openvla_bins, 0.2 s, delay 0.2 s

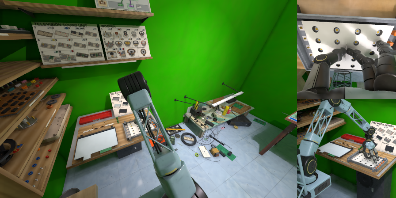R -88 261 1049, -3 85 52, 92 -18 35, 0, tips 0 -13 175, 30 95 176, 0 8 177, -30 108 170. Base. Camera 839, 0 -84 -54

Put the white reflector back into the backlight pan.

128 131 130 128 128 128 0 128 128 128 128 128 128 128 128 128 128 128 128 128 128 128
